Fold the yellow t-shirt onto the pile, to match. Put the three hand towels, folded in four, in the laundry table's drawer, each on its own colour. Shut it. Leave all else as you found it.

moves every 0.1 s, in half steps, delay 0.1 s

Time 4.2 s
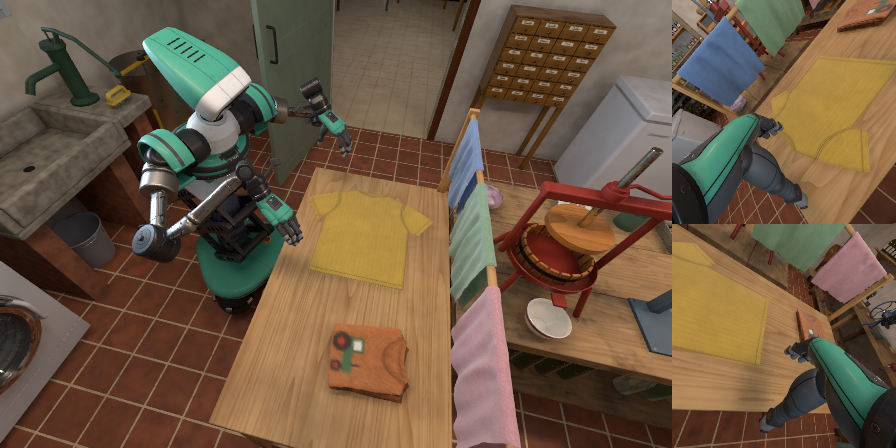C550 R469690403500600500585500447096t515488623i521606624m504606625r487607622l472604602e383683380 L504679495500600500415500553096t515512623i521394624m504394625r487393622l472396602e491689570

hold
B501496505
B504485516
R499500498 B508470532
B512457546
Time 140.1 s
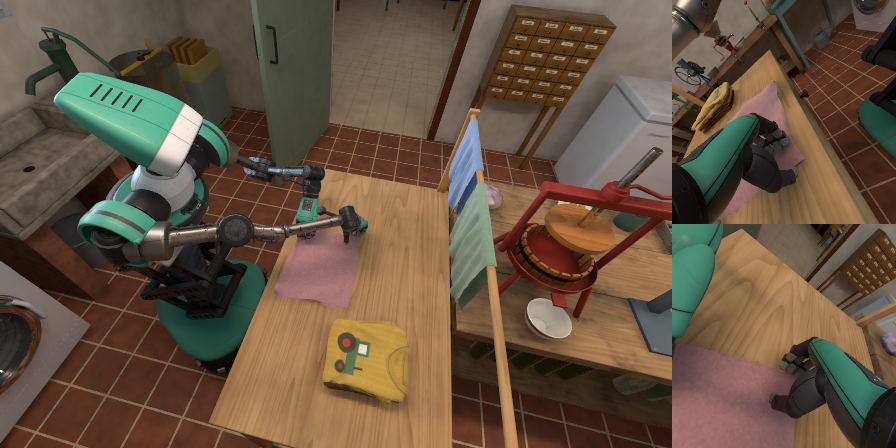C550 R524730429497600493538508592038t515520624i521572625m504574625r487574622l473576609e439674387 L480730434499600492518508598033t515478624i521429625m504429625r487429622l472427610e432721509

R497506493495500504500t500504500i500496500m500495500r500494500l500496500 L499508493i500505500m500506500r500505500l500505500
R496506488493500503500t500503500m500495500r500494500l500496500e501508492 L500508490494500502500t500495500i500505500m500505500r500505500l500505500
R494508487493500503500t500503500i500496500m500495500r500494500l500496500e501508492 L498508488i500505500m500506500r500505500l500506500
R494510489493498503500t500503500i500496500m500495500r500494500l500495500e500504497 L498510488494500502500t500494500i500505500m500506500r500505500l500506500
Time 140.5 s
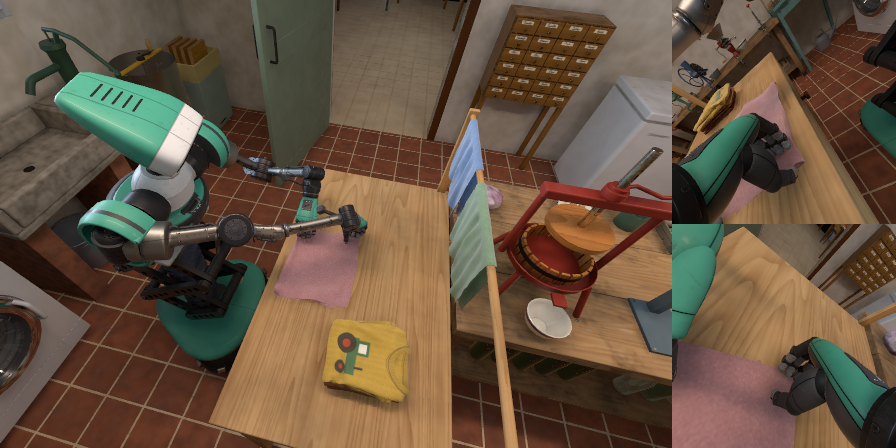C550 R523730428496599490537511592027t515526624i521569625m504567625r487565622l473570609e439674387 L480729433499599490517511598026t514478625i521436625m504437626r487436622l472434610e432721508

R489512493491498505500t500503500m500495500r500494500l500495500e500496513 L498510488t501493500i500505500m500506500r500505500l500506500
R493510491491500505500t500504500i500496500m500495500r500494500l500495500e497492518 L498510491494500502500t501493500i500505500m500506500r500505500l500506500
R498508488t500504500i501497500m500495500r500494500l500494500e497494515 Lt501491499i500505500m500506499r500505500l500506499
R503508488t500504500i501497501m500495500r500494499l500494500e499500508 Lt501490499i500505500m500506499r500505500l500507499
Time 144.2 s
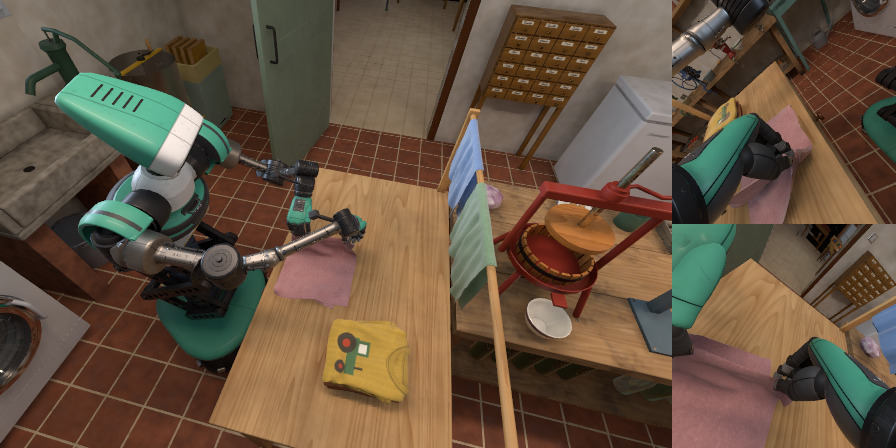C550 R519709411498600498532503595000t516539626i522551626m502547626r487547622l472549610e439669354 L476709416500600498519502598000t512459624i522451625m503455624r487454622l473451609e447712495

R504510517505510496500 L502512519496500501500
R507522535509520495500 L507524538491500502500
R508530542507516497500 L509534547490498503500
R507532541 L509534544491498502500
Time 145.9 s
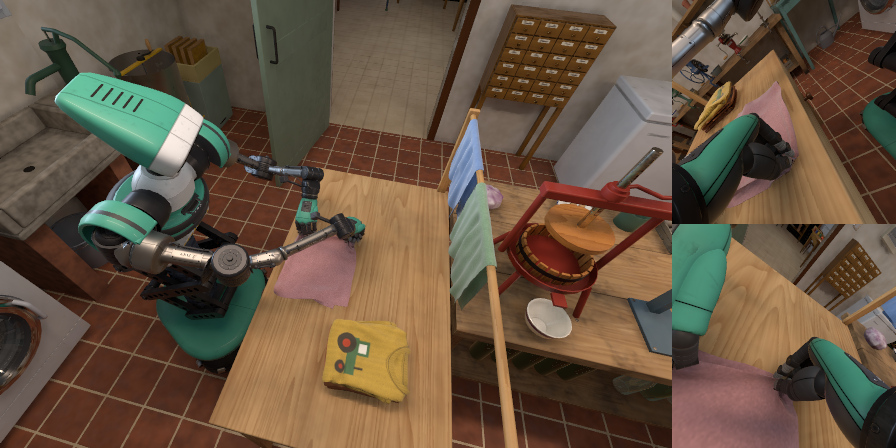C550 R521729426501600502544498590000t516540626i522552626m502547626r487547621l472549610e440679361 L479729431499600491515509598000t512459624i522451625m503455624r487454622l473451609e433720510

R501500507500504500500t501516493i498496497m501503498r500508501l499507501e501492502 L501500504504496499500t504488494i499503498m501496500r500490501l499495500
R502500509500506500500t500494498i499511499m501516499r499517501l499517501 L501500507t503508500i500487500m500483501r500485501l498483501
R502502512501508502500t499483499i499516499m501519501r500517501l500519500 L500500510503496500500t502518501i499482501m499481501r499479500l500482501
R504498512500508500500t500481500i500516500m502515500r501515500 L503500513503496500500t502521502i499481500m500482502r501484499l501486500
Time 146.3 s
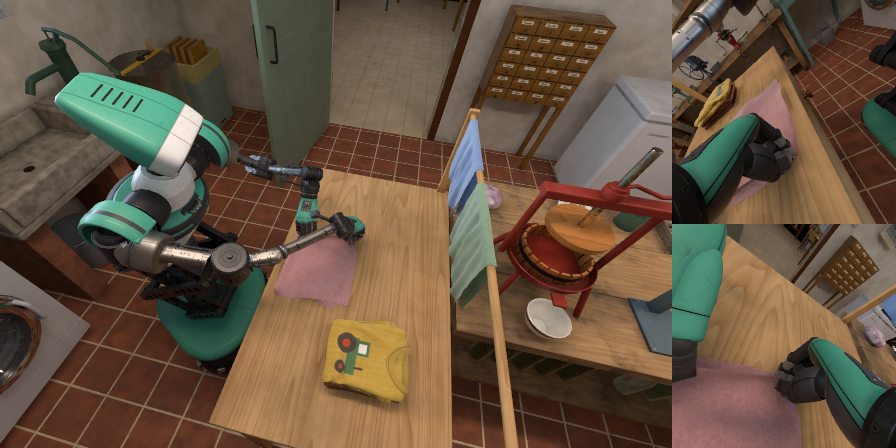C550 R522729427501600502546498589000t515541624i521555626m503552625r487554622l471556610e440678362 L479729432499600493513507599000t513458623i522448625m504451624r487446622l471445610e433719510

R501500514500506500500t500487500i500510500m501510500r501508499l501505499 L504500515504496499500t500513501i498485499m501483500r501492499l501493499
R502500516502508499500t500496500i500503500r500505499l501504499 L504500517504496499500t500504500i499494499m502487500r501497500l501495499
R503500520505512496500 L503500520503496500500t500499500i499500500
R507500525505516496500t500501500r500501500 L504500525503496500500i500504500m500500501
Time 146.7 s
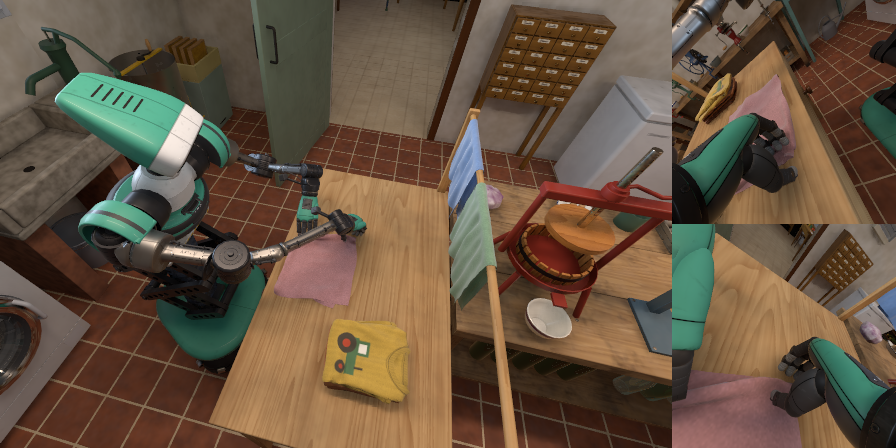C550 R523729430501600503552497585031t515523624i521570625m504569625r487569622l472570609e440678363 L480729436500600496510504599035t515477624i521427625m505426625r488430622l472429609e432719512

R507500528505516496500t500501500 L505500529504496499500i500504500m499503500
R508500529505514496500 L507500531504494499500i501504500m499504500
R507500528506514495500 L507500528504494499500m500503500
R506500521505514496500 L505500522i500501500m500503500
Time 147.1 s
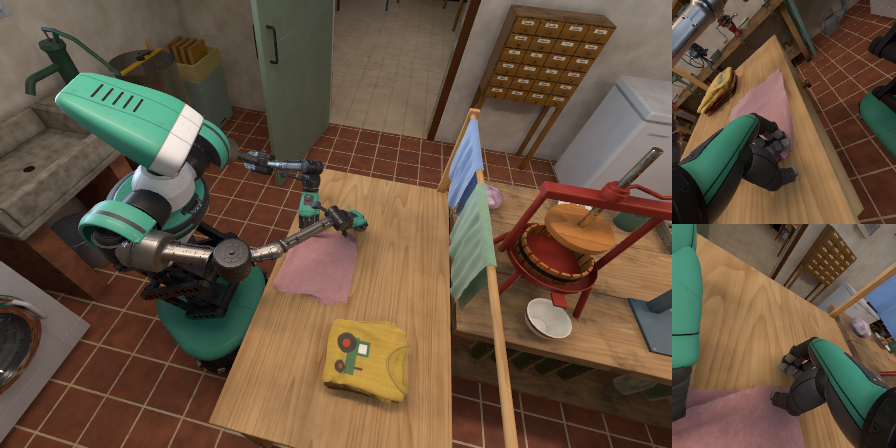C550 R524729436505600506561492579030t515524624i521569625m504570625r488570622l473572609e440678364 L482729442500600498506502600031t515476625i521431625m504428625r488430622l473428609e431718515

R502498512505516496500 L501498514503494500500i500499500m500503500
R495492497502518499500 L501494507503484500500
R485482478498522501500e499470460 L501488502503472500500
R476468458498524504500e494458438 L502478499500466500500
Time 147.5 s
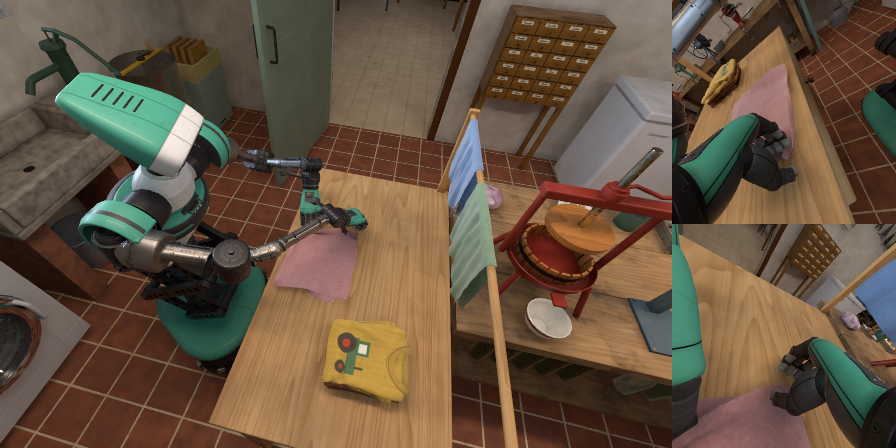C550 R524729438507599508568490572030t515524624i521569625m504570625r488570622l473572609e440677363 L482728444500600500501500600030t515476625i521431625m504431625r488430622l473428609e429717518

R465458441498524504500e486452422 L503466498500466500500m500499500
R456450425497524505500 L503460498500466500500
R451444419497524505500 L503456498500466500500
R451446419497524505500 L502460499500466500500
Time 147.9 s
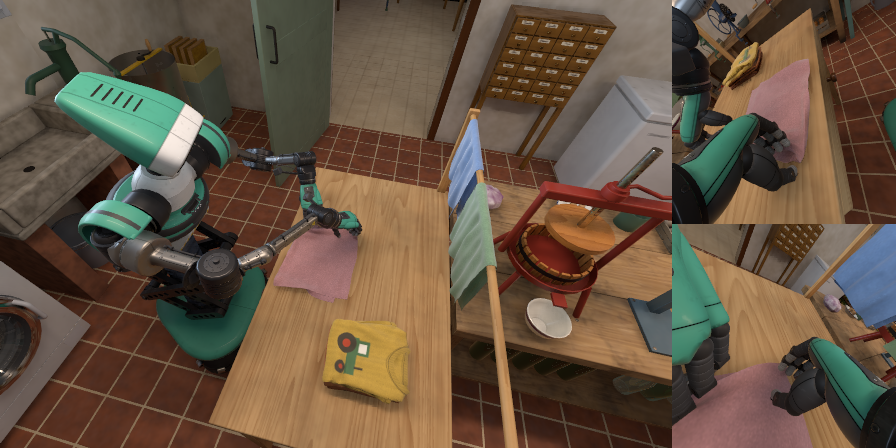C550 R517719425506600505581493558030t515524624i521569625m504570625r488570622l473572609e438668348 L483721444500600500473500596030t515476625i521431625m504431625r488430622l473428609e429716519

R454450424497524505500 L504460499500466500500
R463458438497524505500e470464450 L504466499500466500500e509500493
R471468451497524505500 L502476499500468500500
R484480474497516505500 L502486499500480500500
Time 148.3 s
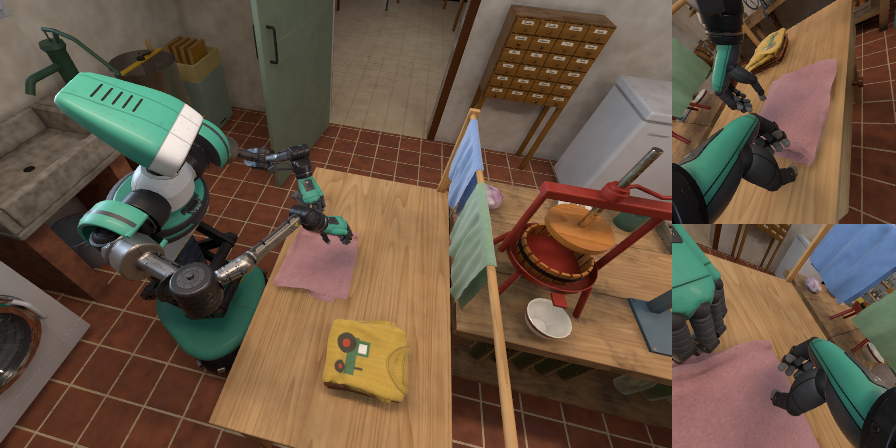C550 R508710410504600502590495543030t515524624i521569625m504570625r488570622l473572609e431660333 L484714444500600500451500587030t515476625i521431625m504431625r488430622l473428609e431715518

R494492489 L500494500
hold
hold
R504502479502508503500t500502500i500497500m500498500r500497500l500497500 L524500488500488503500t500497500i500503500m500503500r500503500l500503500
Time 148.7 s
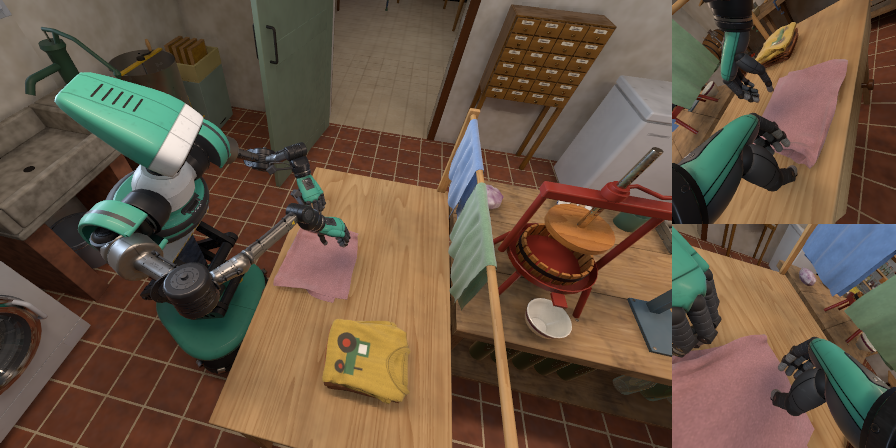C550 R507709408502600501592498539030t515524624i521569625m504570625r488570622l473572609e429658331 L484713444500600500446500584030t515476625i521431625m504431625r488430622l473428609e431715518

R511504456505518506500t500503500i500498500m500499500 L551500477501474507500t500496499i500502500m500501500r500504500l500504500
R516508433506524508500t501513497i500493498m500497499r500497500l500497500 L575500469500466510500t501487497i500506499m500503499l500503500
R518510427506526508500t499500500i500499500m500500501 L585498463499466508500t500498500i500501500m500501500
R519512421506526508500t500508498i500495499m500498500e482502474 L593498459499466508500t501492498i500504499m500502499
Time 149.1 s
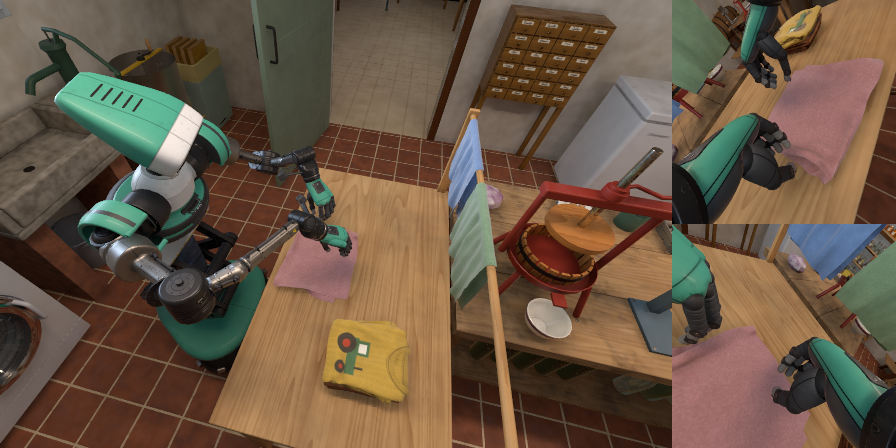C550 R509710398498600504596500527020t516531623i521565624m504568625r488567622l472569609e428659329 L495713439494600499432497573019t516468623i521435625m504433625r488434622l472431609e437714512

R518512424506524508500t499496502i500502501m500499501 L593498459499466508500t499505502i500499501m500501501
R519512431505524506500t500502500i500499500m500499500 L587498461498466507500
R519516441503524507500t500495501i500502501m500499500 L577498464499468506500
R521522453503520507500 L566506468499474506500t500502500
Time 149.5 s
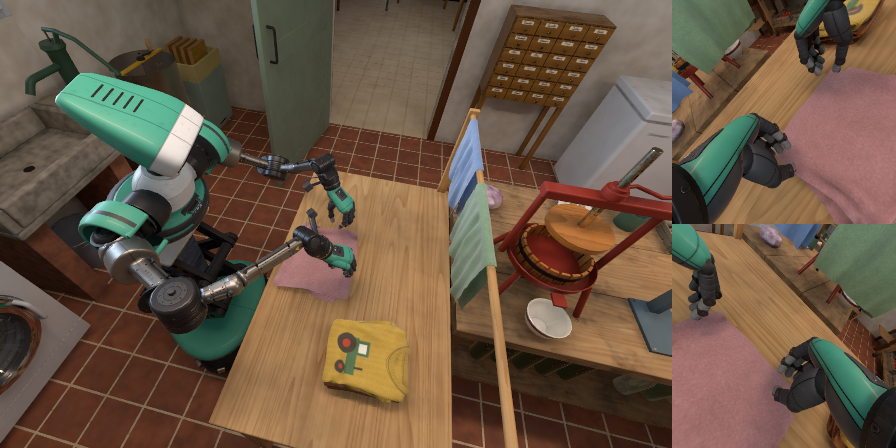C550 R512712385495599509599504512020t515531624i521565625m504567625r488566622l472569609e424660324 L511713432489599497419492558020t515470624i521435626m504434625r488434622l472431609e448710499

R520528461501514507500 L560518470501480504500
R521534468499512506500 L556532471502482503500
R522538473499512506500 L550542473504482505500
R518538478499512506500 L539544479504482505500
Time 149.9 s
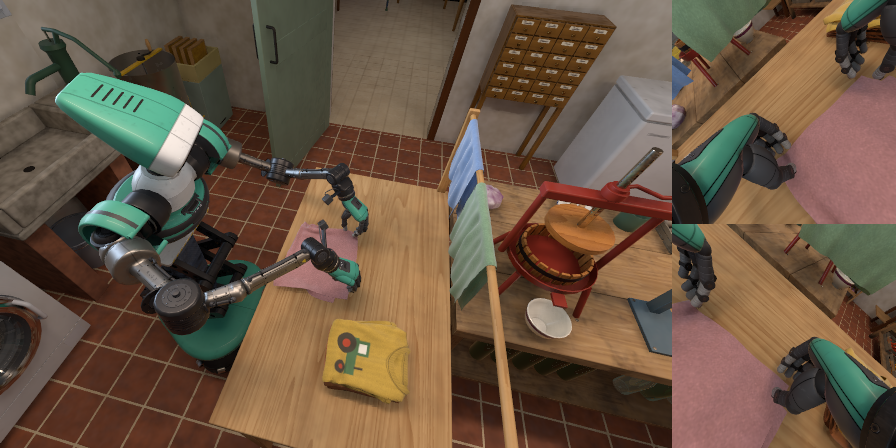C550 R516718377491599511600509500023t515528624i521566626m504566625r488566622l472569609e425663324 L523716425484599496411488544022t515472624i521434626m504434626r488434622l472431609e454705488

R512536486499510506500 L527542486502484503500
R505532493 L513534494
R502526499e505504506 L504530499500496500500
R500524500 L500524500
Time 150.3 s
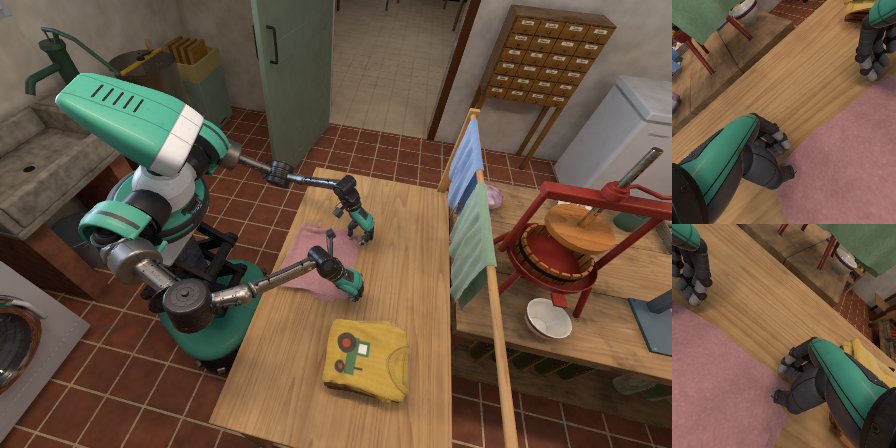C550 R519726373488599512599513493023t515528624i521566626m504566625r488566622l472568609e427666326 L529726422482598496407484534022t515472624i521434626m504434626r488434622l472431609e455704483

R500518500 L500520500
R498520501 L500518500
R500512500 L500514500
R498510501
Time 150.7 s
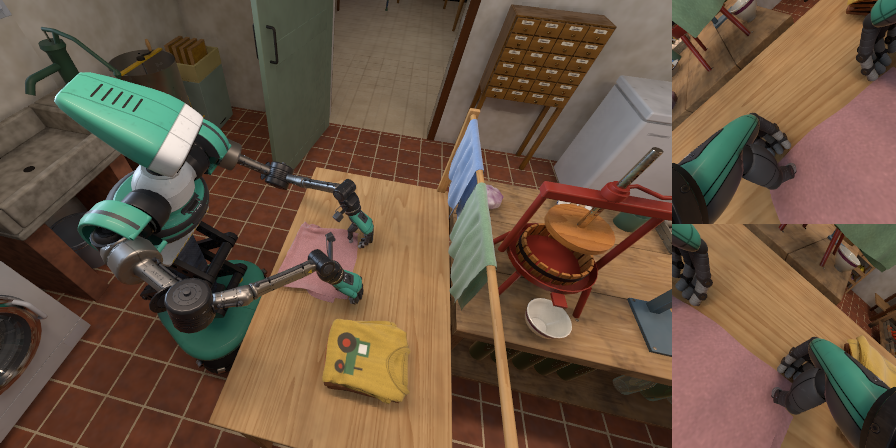C550 R519730373488599512599513493023t515528624i521566626m504565625r488566622l472568609e427667327 L530729422482598496407484534022t515472624i521434626m504435625r488434622l472431609e454706483

L498508501
hold
Ri500501500m500502502 Li500500499m500498500
Rt500502500i500497500m500500501r500497500l500497500 Lt500497500i500504500m500501501r500503500l500503500
R496508501t500504500i500495500m500497501r500495500l500495500 L496508501t500495500i500505500m500503501r500505500l500505500
R493508501i500495500m500497501r500495500l500495500 L493506501r500506500l500505500
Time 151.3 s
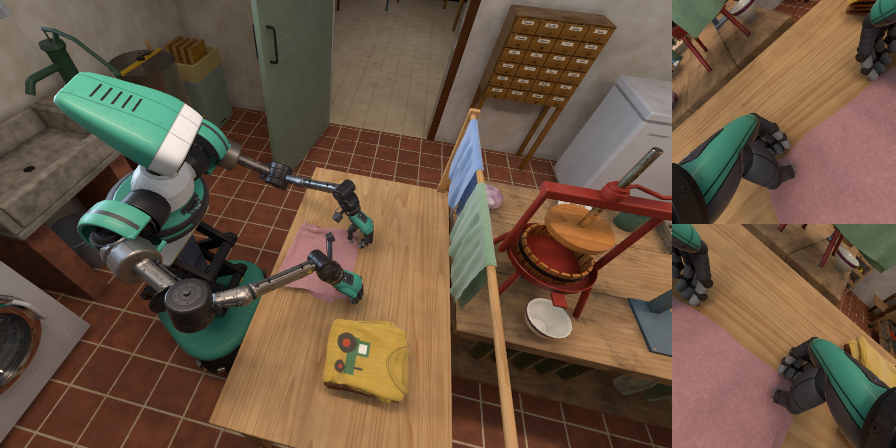C550 R520730373489599512599512493022t515528624i521565625m504564624r488566622l472568609e427668327 L530730422483598496407485534021t515471624i521435625m504435624r488435622l472432609e453706483

R488508502t500504500i500494500m500497501r500495500l500495500 L490508503t500496500i500506500m500504501r500506500l500505500
R487508500t500503500i500495500m500497501r500495500l500495500 L490508503t500496500i500506500m500504501r500506500l500505500
R489508499t500503500i500494500m500497501r500495500l500495500 L491508505t500496500i500506500m500504501r500506500l500505500
R492508499t500503500i500494500m500497501r500495500l500495500 L493508503t500496500i500506500m500504501r500506500l500505500
